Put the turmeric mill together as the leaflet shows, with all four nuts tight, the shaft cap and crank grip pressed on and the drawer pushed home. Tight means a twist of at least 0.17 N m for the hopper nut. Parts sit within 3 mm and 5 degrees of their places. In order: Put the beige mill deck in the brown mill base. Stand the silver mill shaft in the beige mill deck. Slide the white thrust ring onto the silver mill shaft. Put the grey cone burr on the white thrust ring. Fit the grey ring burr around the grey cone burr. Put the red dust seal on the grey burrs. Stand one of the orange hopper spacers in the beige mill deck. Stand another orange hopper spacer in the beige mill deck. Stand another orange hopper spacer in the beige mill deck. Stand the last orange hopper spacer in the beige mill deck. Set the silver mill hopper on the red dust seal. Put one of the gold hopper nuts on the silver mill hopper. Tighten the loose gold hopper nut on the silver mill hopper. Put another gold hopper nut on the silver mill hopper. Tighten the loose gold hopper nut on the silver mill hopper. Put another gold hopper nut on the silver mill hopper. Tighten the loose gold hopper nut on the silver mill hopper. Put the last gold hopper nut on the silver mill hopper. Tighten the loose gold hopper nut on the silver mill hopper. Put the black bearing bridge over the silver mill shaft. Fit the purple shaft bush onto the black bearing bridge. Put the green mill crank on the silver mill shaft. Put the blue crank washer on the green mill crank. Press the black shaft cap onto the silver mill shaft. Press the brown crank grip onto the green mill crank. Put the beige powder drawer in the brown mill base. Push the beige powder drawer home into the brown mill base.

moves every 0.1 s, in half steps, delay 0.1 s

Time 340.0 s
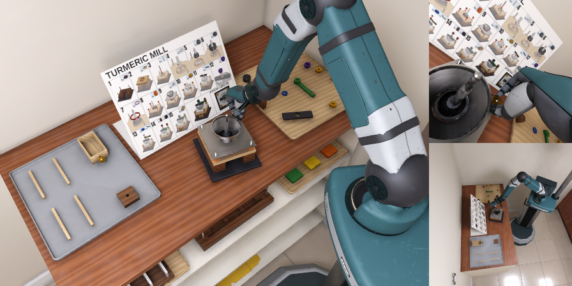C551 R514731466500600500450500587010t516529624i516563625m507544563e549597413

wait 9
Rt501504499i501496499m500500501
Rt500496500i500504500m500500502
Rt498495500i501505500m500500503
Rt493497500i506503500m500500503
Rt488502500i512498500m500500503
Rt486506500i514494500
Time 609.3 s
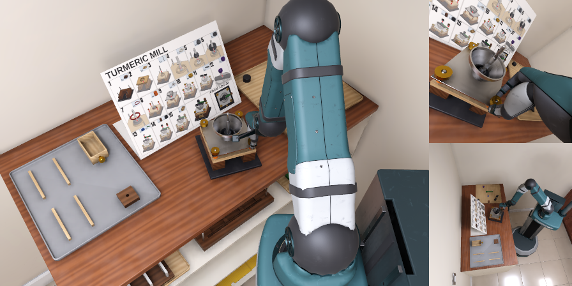C551 R525730440500600500488500599014t517526624i515566626m507544573e536593387

Rt490499500i508501500
Rt485504500i514496500
Rt484507500i514493500
Rt492509500i508491500
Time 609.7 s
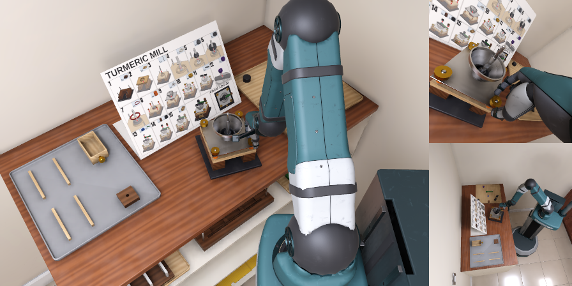C551 R525730440500600500488500599012t503527625i528565626m507544573e536593387

Rt502512499i499489498
Rt510515498i493485496
Rt512514498i492485495
Rt513509499i494490496
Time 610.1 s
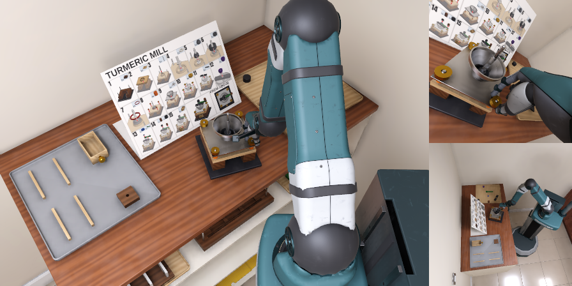C551 R525730440500600500488500599000t502536624i528557625m507544573e536593387

Ri494490496
Rt514509498i494490496
Rt513511497i493489495
Rt513512496
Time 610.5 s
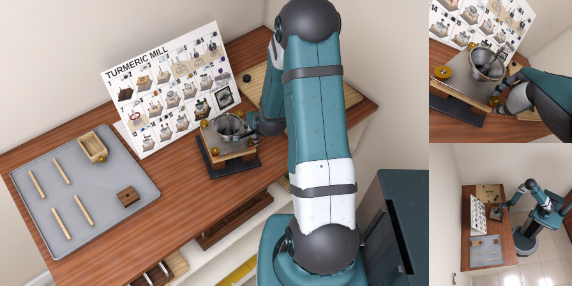C551 R525730440500600500488500599005t506532625i524559626m507544573e536593387

Rt513514495i495488495
Ri496487495
Rt510516495
Rt509517495
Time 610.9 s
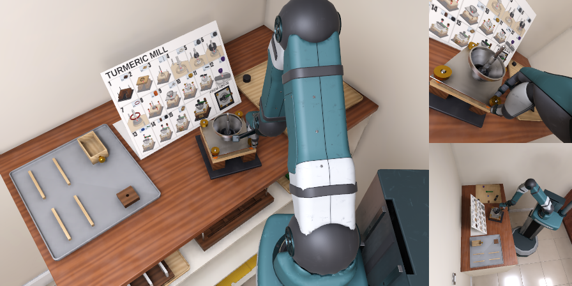C551 R526730440500600500488500599009t514529625i517562626m507544573e536593387

Rt503498499i498504500
Rt502495499i498506500
Rt500495500i500506500
Rt494497500i506503500
